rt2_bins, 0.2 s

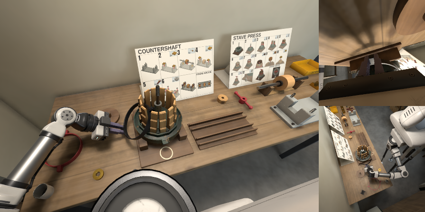R 591 58 886, -1 -74 -67, 100 -7 7, 14. Base. Camera 245 -20 1418, 63 -17 -76, -26 -96 0

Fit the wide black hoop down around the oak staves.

0 128 128 135 128 128 128 254 128 128 128
